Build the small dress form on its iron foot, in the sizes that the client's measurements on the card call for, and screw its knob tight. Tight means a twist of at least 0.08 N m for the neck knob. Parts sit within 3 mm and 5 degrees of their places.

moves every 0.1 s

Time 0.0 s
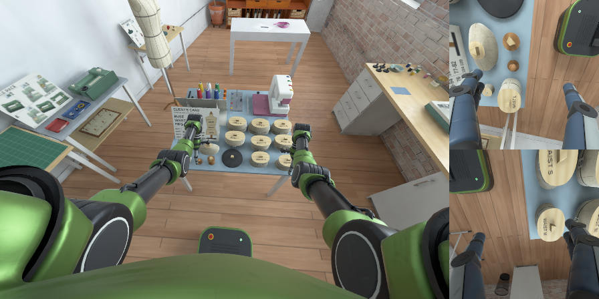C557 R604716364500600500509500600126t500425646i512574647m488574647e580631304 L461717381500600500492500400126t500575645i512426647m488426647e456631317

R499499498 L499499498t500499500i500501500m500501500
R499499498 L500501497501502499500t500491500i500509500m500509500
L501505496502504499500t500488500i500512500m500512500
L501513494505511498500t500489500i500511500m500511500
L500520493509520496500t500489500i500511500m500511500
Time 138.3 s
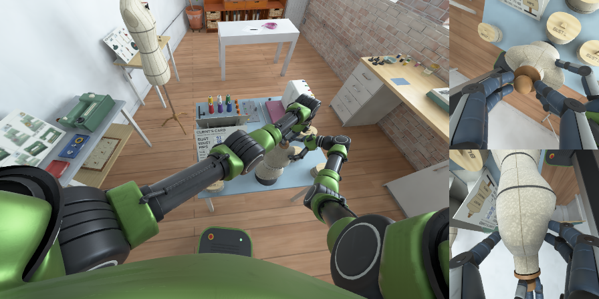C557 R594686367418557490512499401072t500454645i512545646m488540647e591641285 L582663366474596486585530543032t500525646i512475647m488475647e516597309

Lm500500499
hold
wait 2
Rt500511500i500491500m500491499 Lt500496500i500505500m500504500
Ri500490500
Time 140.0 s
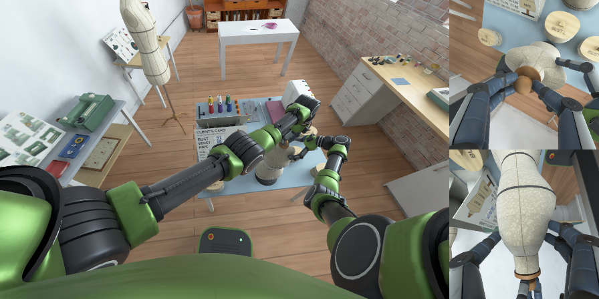C557 R594686367418557490512500401071t500454645i512545646m488540647e591641285 L582663366472595489590530533021t500520645i512482647m488480646e516597309

R498500500501499499500 L498499495500554500500
L497499494499567499500
L497499494499574499500
L496499495499576499500
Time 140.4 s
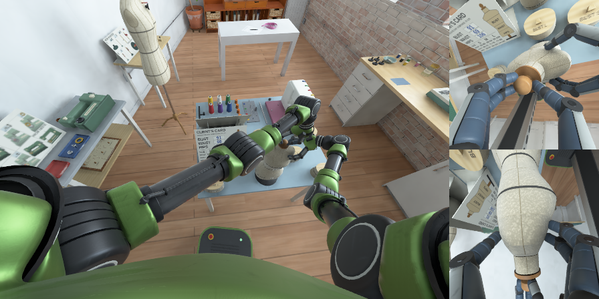C557 R594686367419557490513500401071t500455645i512546646m488540647e591641286 L582663365472595511588530463021t500520645i512482647m488481646e516598309

R499500499500500500500 L496499495499577499500
L495499495498577499500
L495499496498577500500
L494499497499577500500
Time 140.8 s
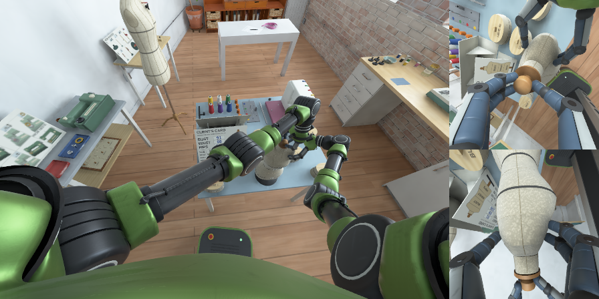C557 R594686367419557489513500401071t500454645i512545646m488540647e591641286 L581663365491596528526529408021t500520645i512482647m488481646e516598309

L494499497499577500500
L493499497499577500500
L493499498499577500500
L494499499499577501500
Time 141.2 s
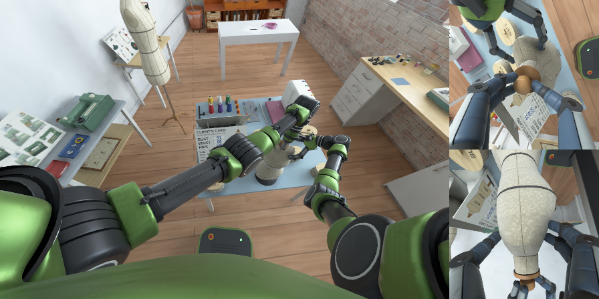C557 R594686367419557490513500401071t500454645i512545646m488540647e591640286 L581663365517596524445529422021t500520645i512482647m488481646e515600309

L495499500499577501500
L496499500499577501500
L496499501499577501500
L497499501500577501500
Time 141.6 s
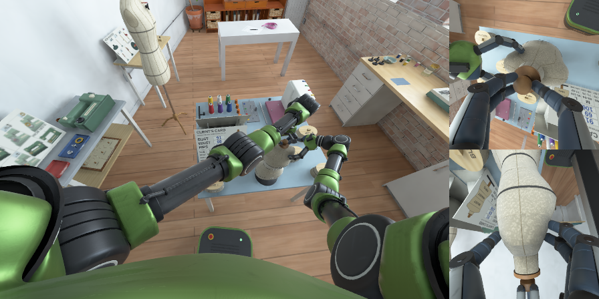C557 R594686367419557490512500401071t500454645i512545646m488540647e591640286 L581663366529596502405529493021t500520645i512482647m488481646e515598309

L497499501500577501500
L498499501500577500500
L499499501500578500500
L500499501500578500500
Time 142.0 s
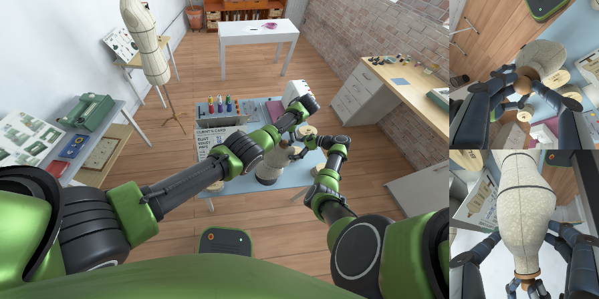C557 R594686367419557490513500401071t500454645i512545646m488540647e591640286 L581663366520595477435530570021t500520645i512482647m488481646e516598309

L500499500501577500500
L501499499501577499500
L501500498500577499500
L501499498500570499500
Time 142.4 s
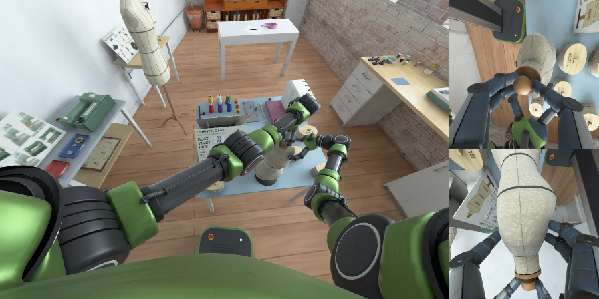C557 R594686367419557489513500401071t500454645i512545646m488540647e591641286 L581663366495595470513530594021t500520645i512482647m488480646e516598309

L501499498500559499500
L501499498500541499500t500495499i500504499m500504499
L500499498500523499500t500501500i500501500m500501500
L498499498500510499500t500502500i500499500m500499500
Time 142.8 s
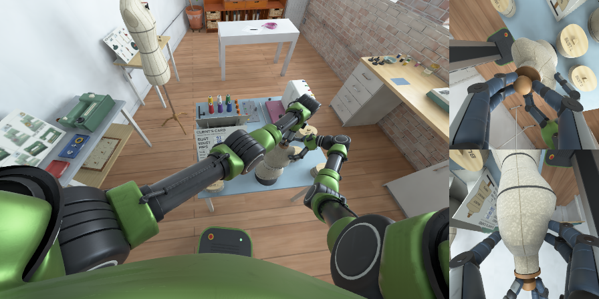C557 R594686367419557489513500401071t500454645i512545646m488540647e591641286 L582663366483595475553530579023t500521645i512481647m488480647e516596309

Lt500503500i500497500m500497500
Lt500503500i500496500m500496500
Lt500503500i500496500m500496500
Lt500504500
Lm500499500
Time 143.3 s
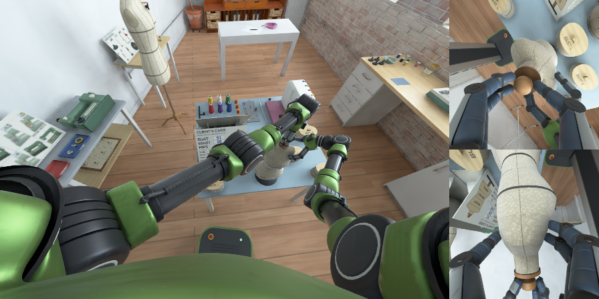C557 R594686367419557490513500401071t500454645i512545646m488540647e591640286 L582663366483595476554530578031t500524645i512477647m488475647e516597309

hold
Lt500503500
L497499498500493500500t500508501i500494500m500496500
L497497498500482500500t500510501
L496496499500465500500t500510501i500495499
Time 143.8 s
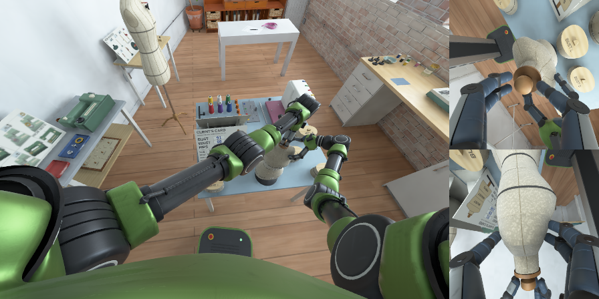C557 R594686367419557489513500401071t500454645i512545646m488540647e591640286 L581663366486595474545530584042t500531645i512472647m488472647e516597309

L495496499500447500500t500506501
L494496499501434500500t500499500
L493497498501428501500t500496500
L494498497501426501500
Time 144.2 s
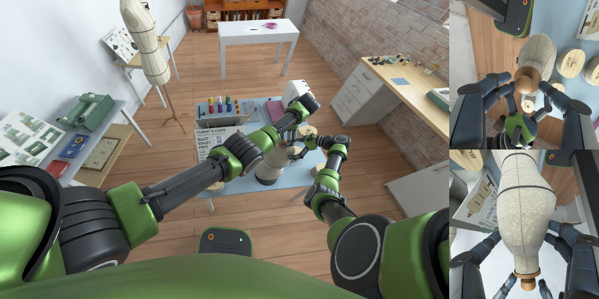C557 R594686367419557489513500401071t500454645i512545646m488540647e591640286 L581662366507595471477530592044t500532646i512471646m488471647e515599309

L494498497501425501500
L495499496501425501500
L495499496501425501500
L496499496501425501500
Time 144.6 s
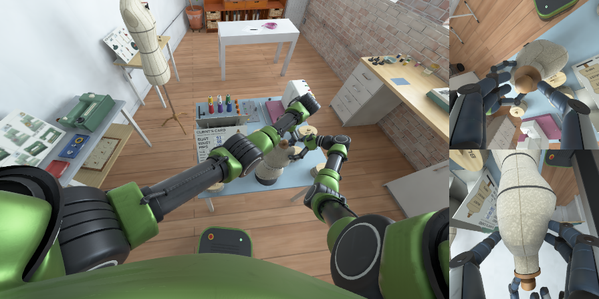C557 R594686367419557489513500401071t500454645i512545646m488540647e591640286 L581662366526596487414529542042t500531646i512471646m488471647e515600308

L496499495500425501500
L496499495500425501500
L498499495500425501500
L499499496500426501500
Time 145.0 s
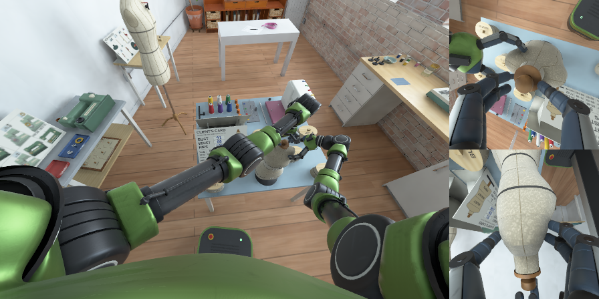C557 R594686367419557489513500401071t500454645i512545646m488540647e591640286 L581662365527596512412529462042t500531646i512471646m488471647e515599308

L499498495499426501500
L498498495499425501500
L498498496500425501500
L499499497500425500500
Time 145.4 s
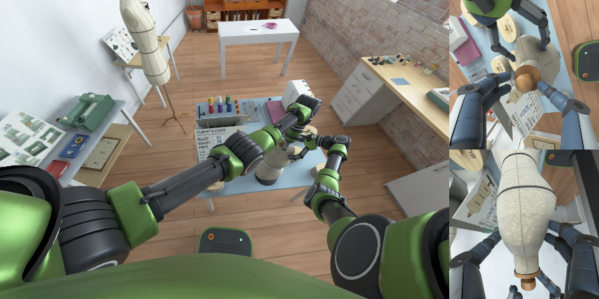C557 R594686367419557489513500401071t500454645i512545646m488540647e591640286 L581662365507596528471529409042t500531646i512471646m488471647e516598309

L500499497500425500500
L500499498500424500500t500498499i500501500m500502499
L501500499500424500500t500494499i500504500m500505499
L501501499500431499500t500495500i500505500m500504500
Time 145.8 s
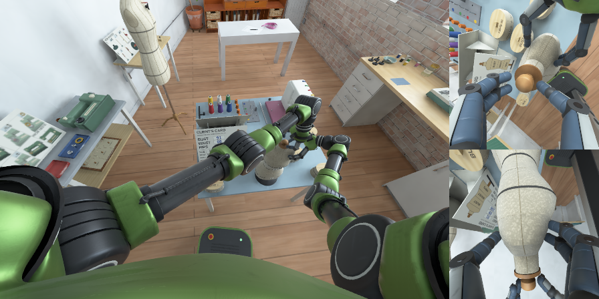C557 R594686367419557489513500401071t500454645i512545646m488540647e591640286 L581662365483595524551530419037t500527645i512472646m488474646e516597309

L500502499500443499500t500499500i500501500m500501500
L499502499500460499500t500496499i500504499m500504499
L498501499500478499500t500499500i500501500m500501500
L498500498t500495499i500504499m500504499
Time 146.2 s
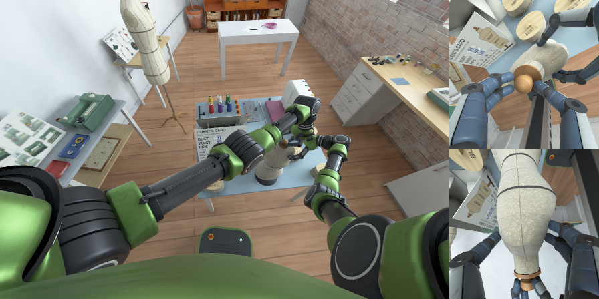C557 R594686367419557489513500401071t500454645i512545646m488540647e591640286 L582663365475596514581529449031t500524645i512475646m488477646e516597309

Lt500502501i500499501m500499501
Lt500502501i500500501
hold
Lt500497500i500504500m500504500
Lt500496500i500506500m500505500
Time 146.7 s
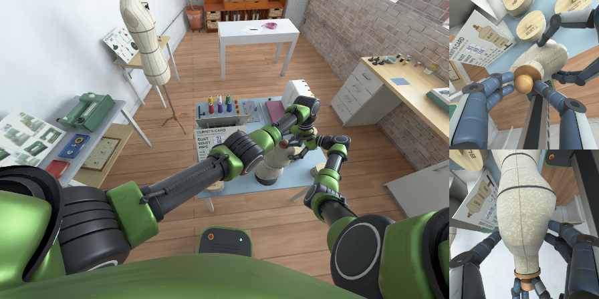C557 R594686367419557489513500401071t500454645i512545646m488540647e591640286 L582663365475596514581529450030t500524645i512476647m488477647e516598309

Lt500496500m500505500
Lt500499500i500505500m500505500
L497499498500501500500i500501500m500501500
L497499498500512500500t500497499i500503499m500502499
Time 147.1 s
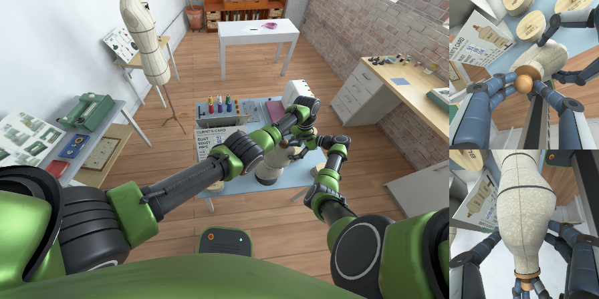C557 R594686367419557489513500401071t500454645i512545646m488540647e591640286 L582663365475596514581529449024t500522645i512480647m488481647e516598309

L497499497500526500500t500492498i500505498m500504498
L496499497500545500500t500490497i500507497m500506498
L495499496500560500500t500491497
L494499496500569500500i500507498m500507498
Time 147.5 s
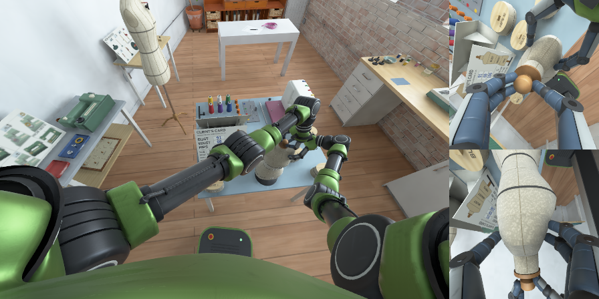C557 R594686367419557490513500401071t500454645i512545646m488540647e591640286 L581663365485596525544529415022t500520645i512481646m488481646e516597309

L493499496499573500500
L493499497499574500500
L493499498499575500500m500506498
L494499498499575500500
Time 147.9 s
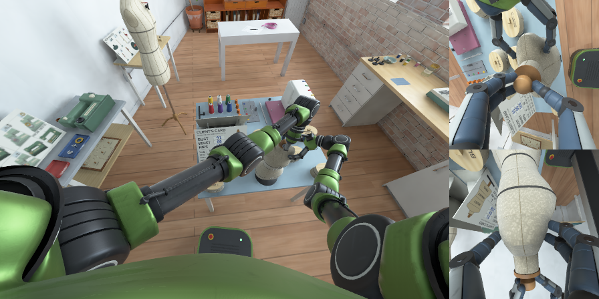C557 R594686367419557490513500401071t500454645i512545646m488540647e591640286 L581663365510596527465529411022t500520645i512481646m488482646e515599309

L494499499499575501500
L494499500499575501500
L495499500499575501500
L495499501500575501500
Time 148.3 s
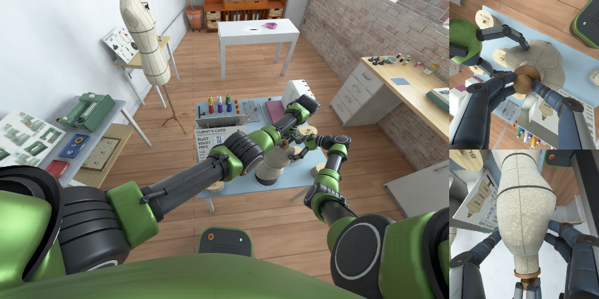C557 R594686367419557490513500401071t500454645i512545646m488540647e591640286 L581664365527596509410529468021t500520645i512481647m488482646e516598309

L496498501500575500500
L497498501500576500500
L498498502500576500500
L499498502501576500500
